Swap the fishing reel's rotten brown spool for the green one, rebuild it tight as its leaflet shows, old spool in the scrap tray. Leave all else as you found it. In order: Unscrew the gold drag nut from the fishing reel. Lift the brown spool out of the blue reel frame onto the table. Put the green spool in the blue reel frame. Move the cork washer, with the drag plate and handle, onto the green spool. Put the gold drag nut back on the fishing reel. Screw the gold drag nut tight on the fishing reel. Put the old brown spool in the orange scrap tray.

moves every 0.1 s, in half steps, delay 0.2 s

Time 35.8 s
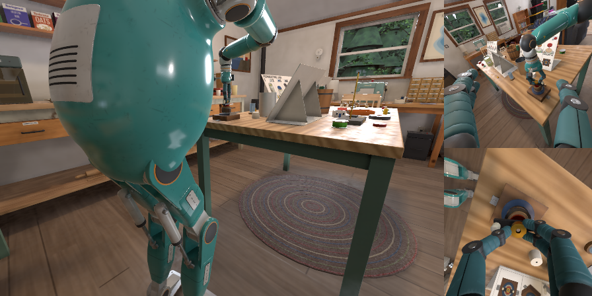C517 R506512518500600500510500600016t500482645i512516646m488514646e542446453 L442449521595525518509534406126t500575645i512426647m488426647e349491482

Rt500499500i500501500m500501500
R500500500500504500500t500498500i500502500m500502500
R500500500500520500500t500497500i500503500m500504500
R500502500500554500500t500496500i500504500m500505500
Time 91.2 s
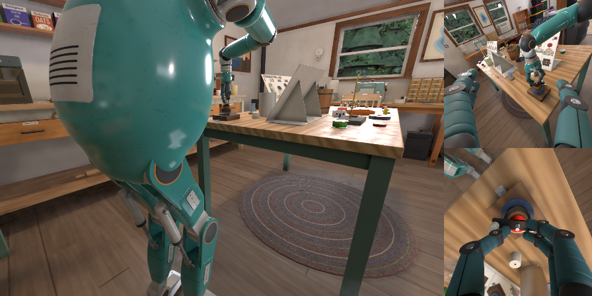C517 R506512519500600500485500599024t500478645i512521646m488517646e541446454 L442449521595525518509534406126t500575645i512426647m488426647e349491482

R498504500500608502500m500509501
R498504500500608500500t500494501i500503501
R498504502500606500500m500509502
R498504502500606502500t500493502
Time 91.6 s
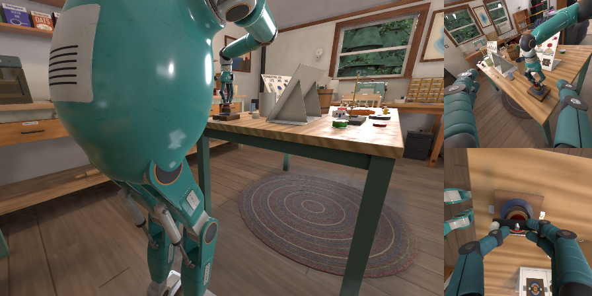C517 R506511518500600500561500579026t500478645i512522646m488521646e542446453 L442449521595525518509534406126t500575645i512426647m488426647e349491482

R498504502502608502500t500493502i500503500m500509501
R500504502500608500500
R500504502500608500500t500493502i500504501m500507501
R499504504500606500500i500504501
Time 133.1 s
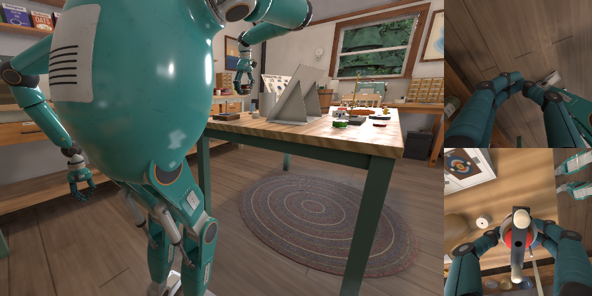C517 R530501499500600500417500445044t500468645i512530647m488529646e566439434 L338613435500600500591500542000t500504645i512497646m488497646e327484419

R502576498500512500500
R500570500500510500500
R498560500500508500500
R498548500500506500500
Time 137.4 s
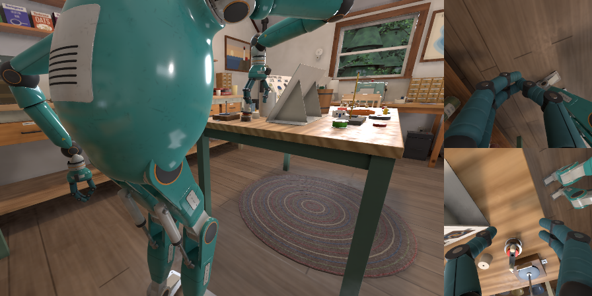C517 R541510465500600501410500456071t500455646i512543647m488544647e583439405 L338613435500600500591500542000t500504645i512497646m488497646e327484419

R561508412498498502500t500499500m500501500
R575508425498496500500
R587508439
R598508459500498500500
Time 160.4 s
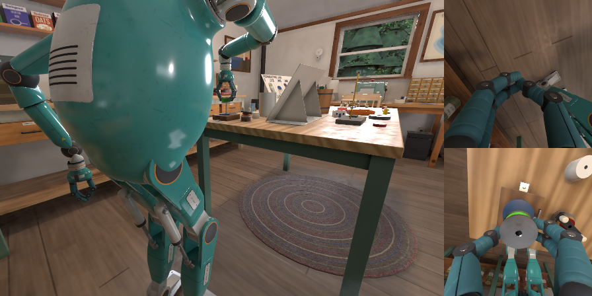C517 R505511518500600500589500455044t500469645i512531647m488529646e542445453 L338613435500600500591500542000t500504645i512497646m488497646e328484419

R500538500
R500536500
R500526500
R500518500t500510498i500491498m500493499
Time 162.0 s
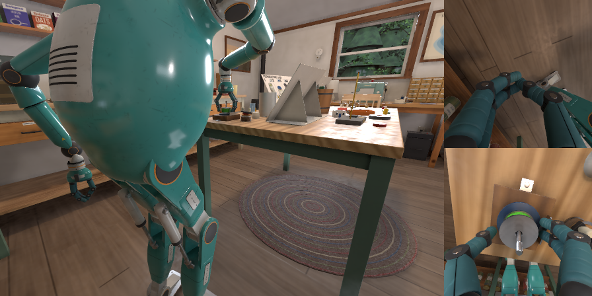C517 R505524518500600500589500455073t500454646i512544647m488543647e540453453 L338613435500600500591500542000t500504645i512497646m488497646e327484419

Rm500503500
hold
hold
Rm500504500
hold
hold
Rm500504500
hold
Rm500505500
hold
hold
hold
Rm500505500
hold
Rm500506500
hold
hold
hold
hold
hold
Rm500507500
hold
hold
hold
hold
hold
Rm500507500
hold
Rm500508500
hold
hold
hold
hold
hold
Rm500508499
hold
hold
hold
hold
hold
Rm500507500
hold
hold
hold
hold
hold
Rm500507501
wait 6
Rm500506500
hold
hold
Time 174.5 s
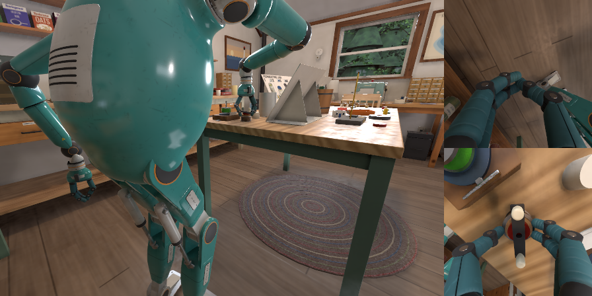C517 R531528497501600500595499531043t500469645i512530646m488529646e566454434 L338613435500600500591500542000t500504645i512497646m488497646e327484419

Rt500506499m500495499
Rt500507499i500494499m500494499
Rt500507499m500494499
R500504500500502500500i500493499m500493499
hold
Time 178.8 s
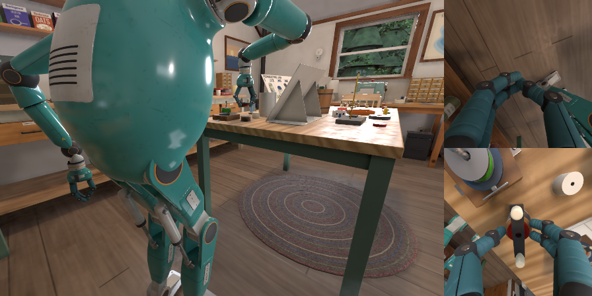C517 R529516500501600500594499535038t500472645i512527646m488526646e565447435 L338613435500600500591500542000t500504645i512497646m488497646e327484419

R458456548500476500500
R460460546500478500500
R466470537500480500500
R478494523500484500500
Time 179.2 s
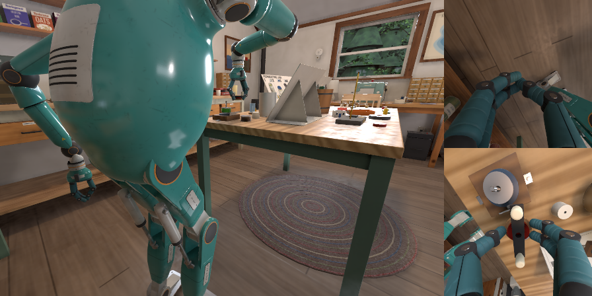C517 R520507510500600500586499550038t500472645i512527646m488526646e556444444 L338613435500600500591500542000t500504645i512497646m488497646e328484419

R490514511500488500500
R497514504
hold
hold
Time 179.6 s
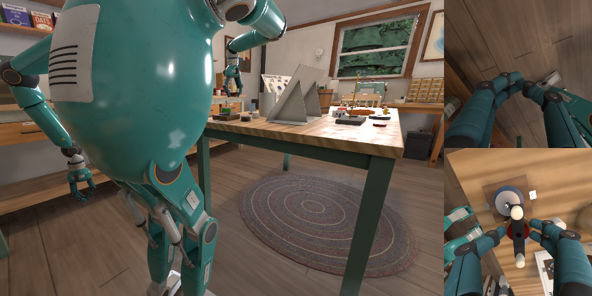C517 R515505515500600500579500561038t500472645i512527646m488526646e549443449 L338613435500600500591500542000t500504645i512497646m488497646e327484419

hold
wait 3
R500500500500498500500
hold
hold
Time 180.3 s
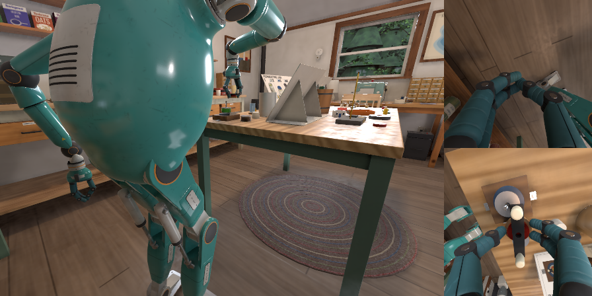C517 R515505516500600500579500561038t500472645i512527646m488526646e549443449 L338613435500600500591500542000t500504645i512497646m488497646e327484419

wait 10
R483502505
R466504509
R458506511
R462508512
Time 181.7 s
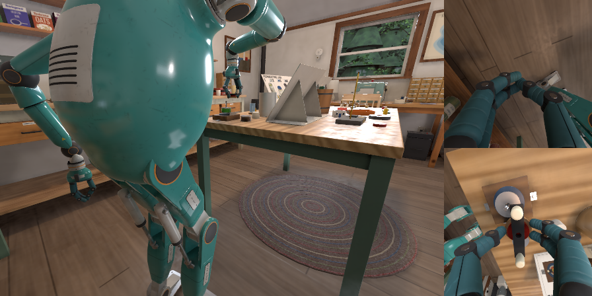C517 R514505516500600500579500562038t500472645i512527646m488526646e548443450 L338613435500600500591500542000t500504645i512497646m488497646e327484419

R475512506
R489516502
R498512500
R500504500
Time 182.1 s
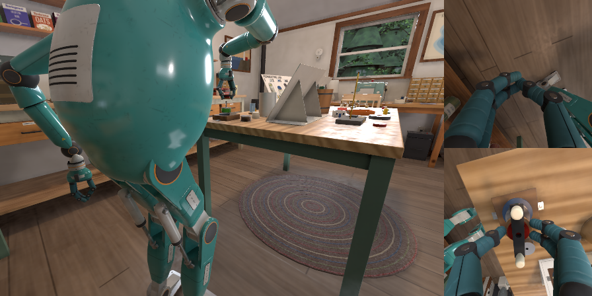C517 R506507518500600500579500562038t500472645i512527646m488526646e542444453 L338613435500600500591500542000t500504645i512497646m488497646e327484419

hold
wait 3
R500502500
R500506500
R500508500
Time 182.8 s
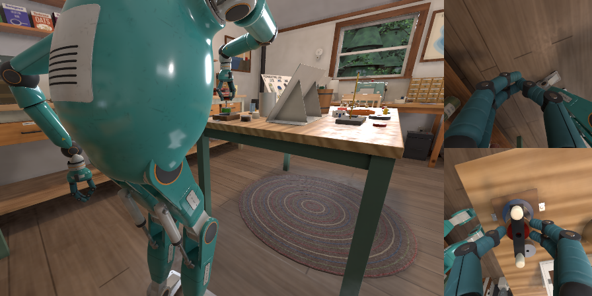C517 R506509518500600500579500562038t500472645i512527646m488526646e542445453 L338613435500600500591500542000t500504645i512497646m488497646e327484419

R500508500
hold
hold
hold
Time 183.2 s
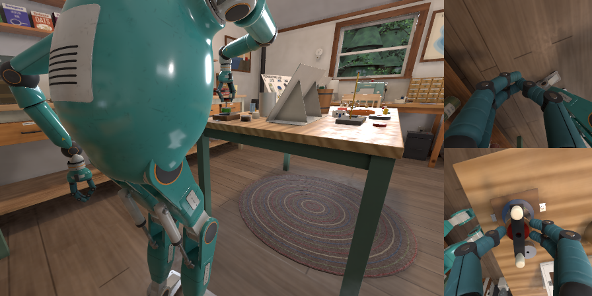C517 R506511518500600500579500562038t500472645i512527646m488526646e542446453 L338613435500600500591500542000t500504645i512497646m488497646e327484419

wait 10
R500506500
R500512500
R500516500
R500516500
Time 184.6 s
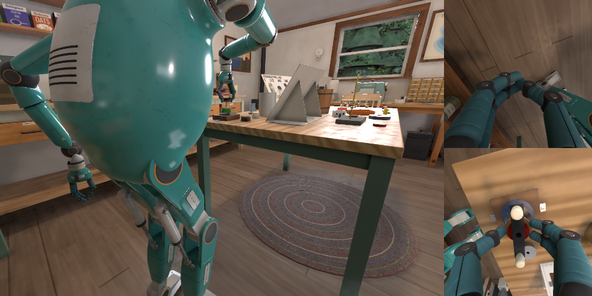C517 R506512518500600500579500562038t500472645i512527646m488526646e542446453 L338613435500600500591500542000t500504645i512497646m488497646e328484419

R500516500
R500514500
R500514500
R500516500
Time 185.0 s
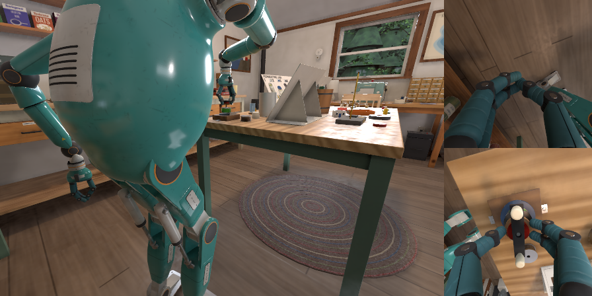C517 R506515518500600500579500562038t500472645i512527646m488526646e541448453 L338613435500600500591500542000t500504645i512497646m488497646e328484419

R500516500
R500512500t500506499i500495499m500496499
R500506500t500502500i500498500m500499500
Rt500499500i500501500m500501500
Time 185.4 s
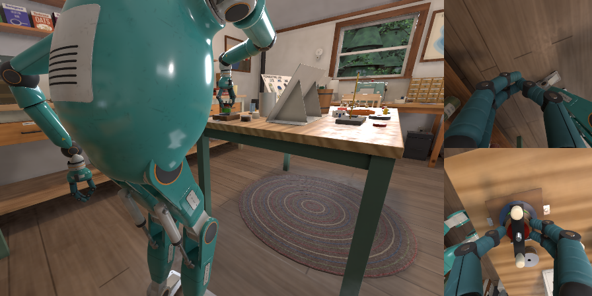C517 R506518518500600500579500562038t500472645i512527646m488526646e541450453 L338613435500600500591500542000t500504645i512497646m488497646e327484419

R500506500t500498500i500503500m500503500
Rt500497500i500504500m500504500
Rt500496500i500505501m500505501
Rt500492500i500510501m500510501
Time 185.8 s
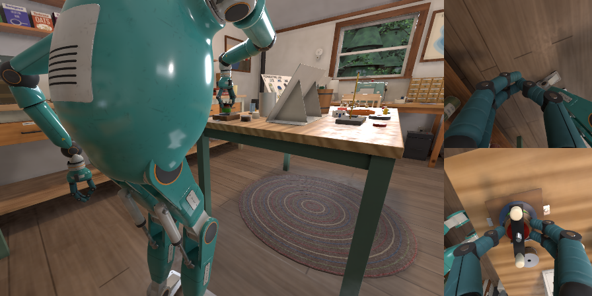C517 R506518518500600500579500562040t500470645i512528646m488527646e541450453 L338613435500600500591500542000t500504645i512497646m488497646e327484419

Rt500491500i500511501m500512501
Ri500507500m500508500
Rt500498500i500502500m500502500
hold
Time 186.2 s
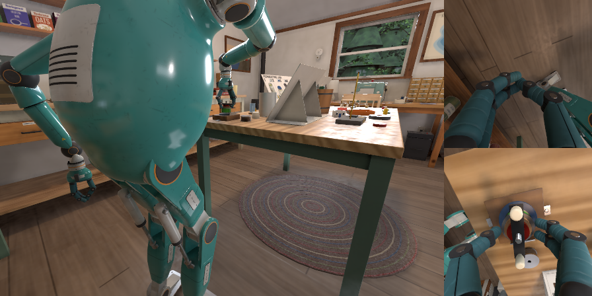C517 R506519518500600500579500562058t500462645i512537647m488537647e541451453 L338613435500600500591500542000t500504645i512497646m488497646e328484419

hold
Rt500501500
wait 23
R500478500
R500454500
R500438500502502500500
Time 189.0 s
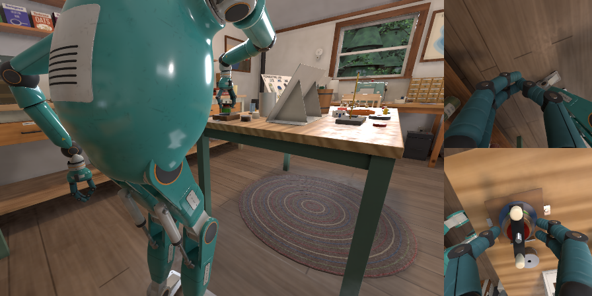C517 R506519518500600500579500562059t500461645i512537646m488537646e541451453 L338613435500600500591500542000t500504645i512497646m488497646e327484419

R502436498502504500500t500503500i500497500m500497500
R510430504510512504500
R523428510517520505500i500497500m500497500
R544430519523524506500t500502500
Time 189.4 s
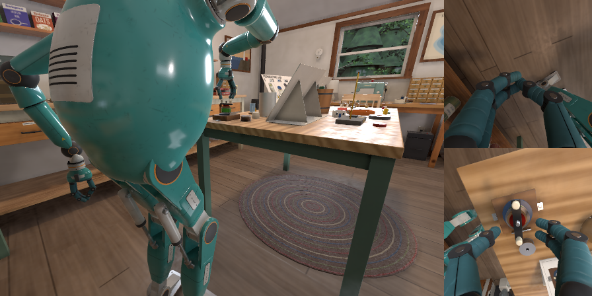C517 R506505519500600502580499560057t500462645i512536646m488536647e543444453 L338613435500600500591500542000t500504645i512497646m488497646e327484419

R558434528525526506500t500506500i500496500m500496500
R566436531523528506500t500500501i500499500m500499500
R568436531523528506500t500503500i500497500m500497500
R570438531525526506500t500503500i500497500m500497500
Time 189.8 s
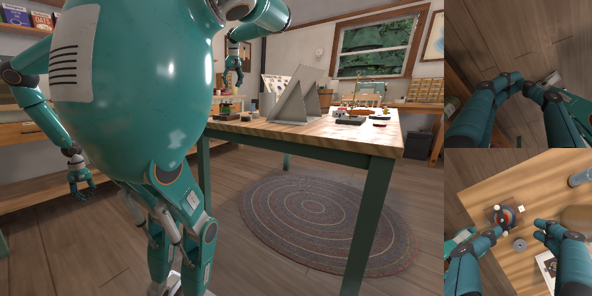C517 R517489524498598520590493542050t500466645i512533647m488533647e552437447 L338613435500600500591500542000t500504645i512497646m488497646e327484419

R568438533526526504500t500503500i500498500m500498500
R568438533526528504500t500506499i500496499m500496499
R568438533525528506500t500505500i500495500m500495500
R568438533525526506500
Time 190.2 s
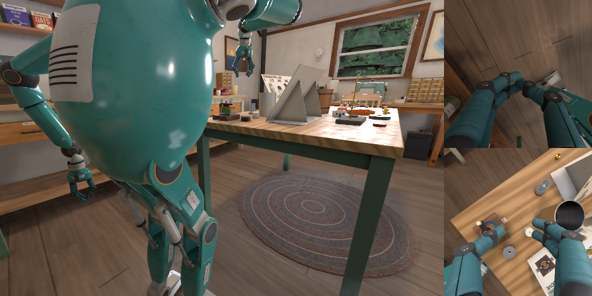C517 R532475531501592538597491521045t500469645i512531647m488531647e559432441 L338613435500600500591500542000t500504645i512497646m488497646e327484419

R568438533526526504500t500504500i500496500m500496500
R568438533526526504500t500503500i500495500m500495500
R566440533525526506500i500498500m500498500
R562446530523526506500t500502500i500498500m500497500
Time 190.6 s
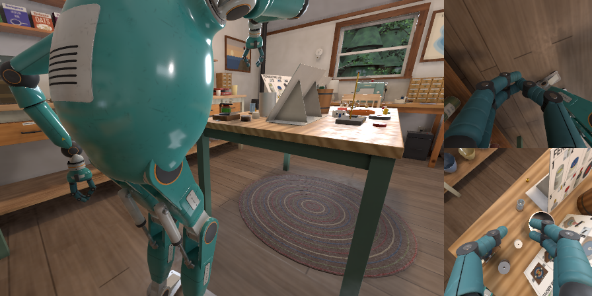C517 R547461539507583555600493499035t500474645i512526646m488526646e562428437 L338613435500600500591500542000t500504645i512497646m488497646e327484419

R553458525522524503500t500502500i500499500m500499500
R532490515518520503500t500505499i500496499m500496499e510500489
R511518506514514502500t500501500i500499500m500499500e514508488
R502520502t500503499i500497499m500497499
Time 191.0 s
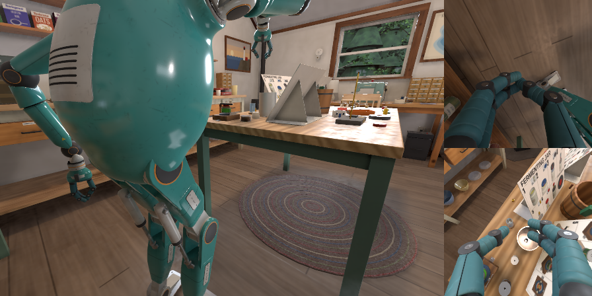C517 R560451545515574566598499479029t500477645i512524646m488523646e563426435 L338613435500600500591500542000t500504645i512497646m488497646e327484419

Rt500500501i500500501m500500501
Rt500503500i500498500m500498500
Rt500506498i500496499m500496499
Rt500498500i500499500m500500501
Ri500501501m500501501
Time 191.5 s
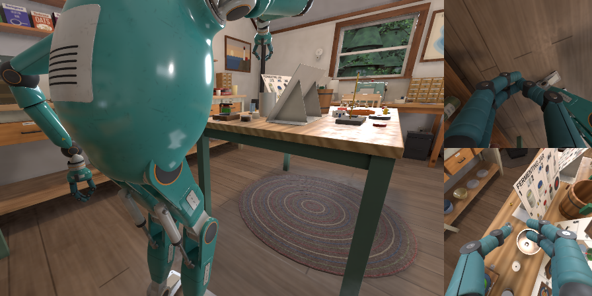C517 R561454546518571568597500475025t500480645i512522646m488521646e565427434 L338613435500600500591500542000t500504645i512497646m488497646e327484419

Ri500502501m500502501
hold
hold
hold
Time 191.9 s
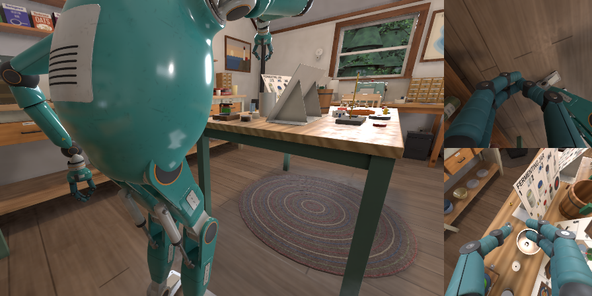C517 R561454546518571568597500475026t500478645i512521647m488521647e565427434 L338613435500600500591500542000t500504645i512497646m488497646e327484419

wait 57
R493484483502502500500 L503496521496506499500
R484466463504502499500 L505492545492514501500
R476450448504502499500 L507490568490520500500
R470444434504502499500 L511488581488524500500
R467438428504502499500 L514484591486528500500
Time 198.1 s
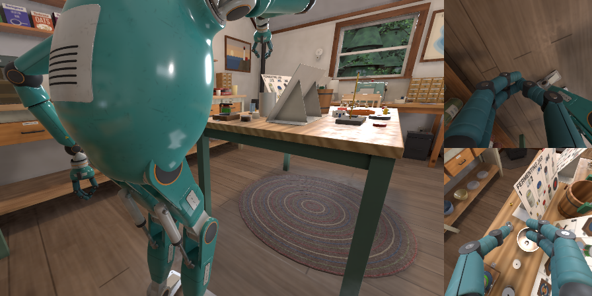C517 R559450542519569570597500474026t500478645i512521647m488521647e567426431 L339613440500600498593501537000t500504645i512497646m488497646e326484425

R465436426504504499500 L513482595484530499500
R465432426506504499500 L511484599484530499500
R466432424506504499500 L513484597484530501500
R466434424504502499500 L515484598484530501500
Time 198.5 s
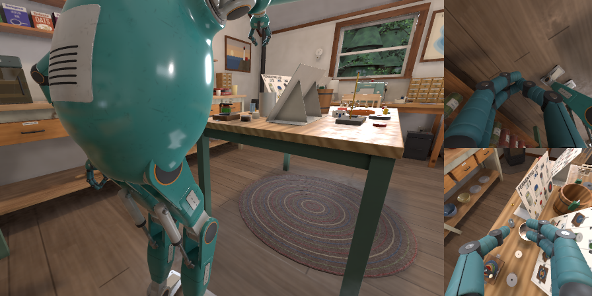C517 R552436526522566572596500472026t500478645i512521647m488521647e572419420 L342610459499599488598503517000t500504645i512497646m488497646e327482450

R465434426504502499500 L515484598484530499500
R465432426504504499500e498460463 L515484598484530499500
R465432426504504499500e496458463 L515486596484530499500
R467436430504502499500e493462468 L512492587486528500500
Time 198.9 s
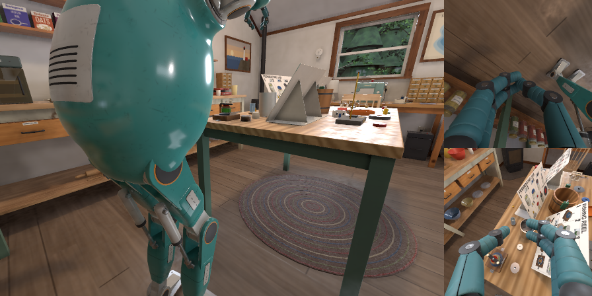C517 R544421510524562575595500469026t500478645i512521647m488521647e574411411 L345606481495597477600504494000t500504645i512497646m488497646e333482468

R472448437504502499500 L511498573488526500500
R479478454504502499500 L509512546490522500500
R488512476502502498500 L503526517492516501500
R495516491502502500500 L501520504496508501500
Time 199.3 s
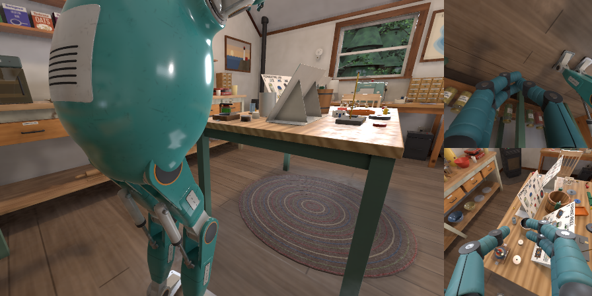C517 R536406493527558577594500467026t500478645i512521647m488521647e573403403 L348605501489594467596500471000t500504645i512497646m488497646e346490480

hold
hold
hold
hold
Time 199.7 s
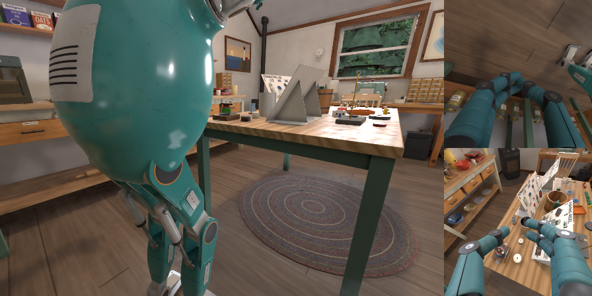C517 R536409491528557577594500466026t500478645i512521647m488521647e573403402 L348608502487593464594500466000t500504645i512497646m488497646e349493481

hold
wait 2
R502506502 L498504498
R501516504498500500500e506520515 L497514495e500510502
R503528505e510538526 L497524493498500502500e497518508
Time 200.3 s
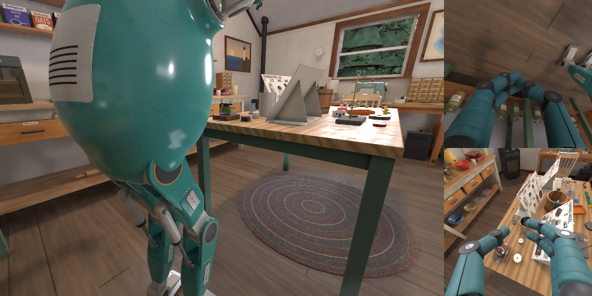C517 R536409491528557577594500466026t500478645i512521647m488521647e573403402 L348608502487593465594500466000t500504645i512497646m488497646e349493481

R503536505498500502500e511552530 L497530493e494524511
R502536502e511556530 L498536498e494528511
R500540500e510556528 L498542500500500500500e498536512
R498550500e510560528 L500550498e502544511
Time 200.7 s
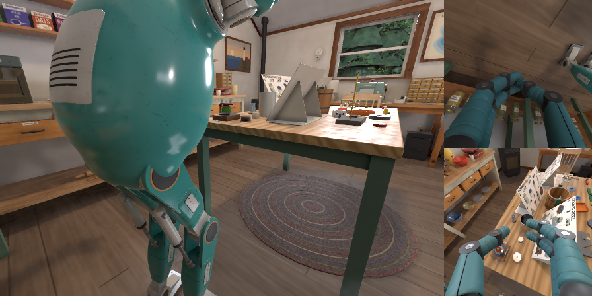C517 R536416492527559576594501466026t500478645i512521647m488521647e575411407 L347614500486592464594501466000t500504645i512497646m488497646e349497482

R498542498e508554526 L502544502e498538510
R498538500e505550521 L500540502e496534510
R500538500e505548521 L500538502e496534510
R500536498e503548519 L502540502e499536508
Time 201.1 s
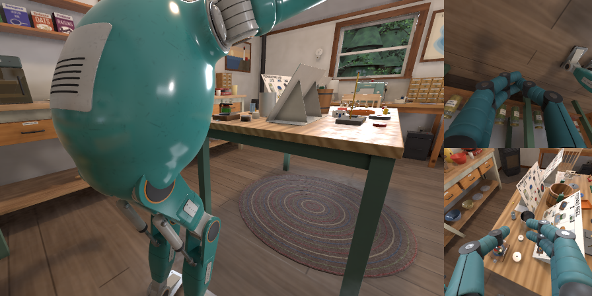C517 R536426492527559576594501466026t500478645i512521647m488521647e578424413 L347624500486592463594501465000t500504645i512497646m488497646e349506484

R500536498e503546517 L501540504e499536506
R498536500e501544516 L502538500e497534506
R498536500e502544514 L502538500500500498500e497534506
R500540498e504546515 L502542502e499538504
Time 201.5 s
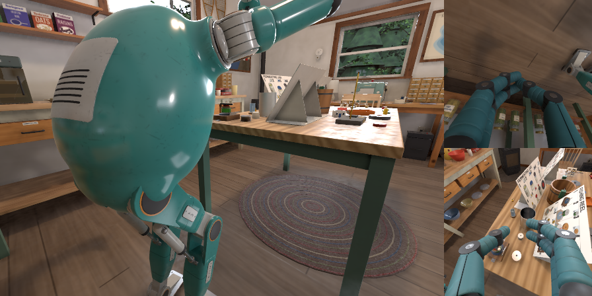C517 R536435492527559576594501466026t500478645i512521647m488521647e579435417 L347633500486592464594501465000t500504645i512497646m488497646e349514486

R500538498e502546512 L502538502e499536506
R500538500502500498500e502546512 L500540502e499536506
R500542500e502546512 L500542502e501538504
R500544500e502546512 L502544500e502540502
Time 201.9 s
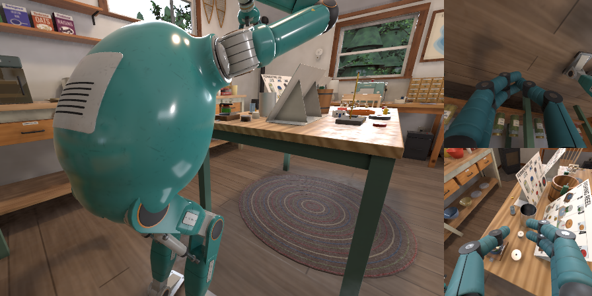C517 R536443491527558577594501466026t500478645i512521647m488521647e579445420 L347642501487592464594500466000t500504645i512497646m488497646e348522487

R500542500e502544512 L502542500e501540504
R500540500e502544514 L500542500e501538504
R500540500e502544514 L500542502502500500500e501538504
R500540500e502542512 L500542502e501536504
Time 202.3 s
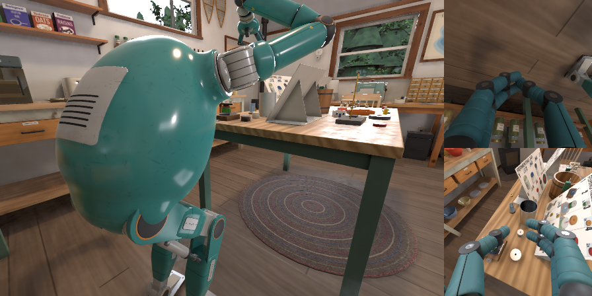C517 R536453491528558577594500466026t500478645i512521647m488521647e580455422 L347652501487592464594500465000t500504645i512497646m488497646e349531488

R500542500e502542512 L502542500e503540505
R500540500e502540512 L500540500e501538504
R500538500e502540512 L500538500e501536506
R500538500e502540514 L500536502e499534506
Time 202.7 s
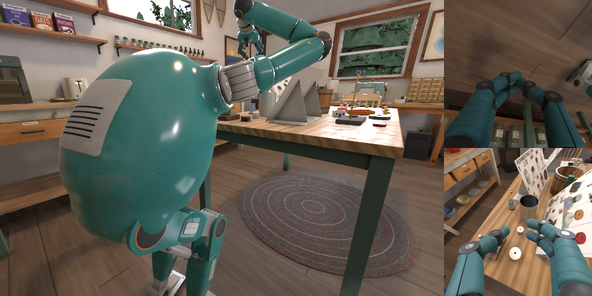C517 R536462491528558577594500466026t500478645i512521647m488521647e580465425 L347661501486592464594500465000t500504645i512497646m488497646e349540489

R500538500e502540514 L500538502e499536506
R500538500e501542516 L500540500e499536508
R498532498e499540518 L502536502e496530510
R498524498e497532518 L502526502500500498500e494522509
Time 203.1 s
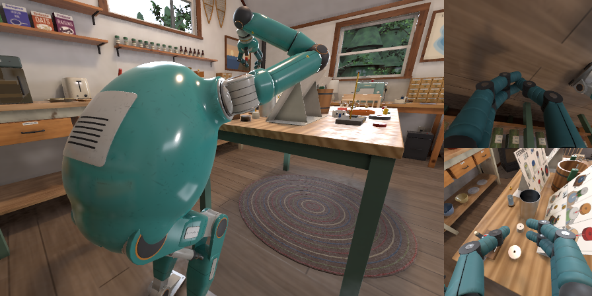C517 R536470491527558577594500466026t500478645i512521647m488521647e581474428 L347670501486592464594501465000t500504645i512497646m488497646e350548490

R498514498502500500500e498522512 L500516500e497514506
L500508502
hold
L502502500
